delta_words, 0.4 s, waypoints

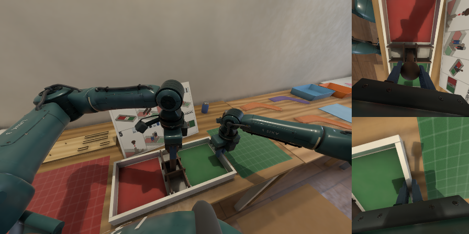R 204 469 329, 0 100 0, 95 0 32, 10. L -12 339 256, 0 100 0, -11 0 99, 42. Base. Camera 505, 0 61 79, 100 0 0

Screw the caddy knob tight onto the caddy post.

R right 0 tipaway 0 close 10 L away 1 tipaway 0 open 15
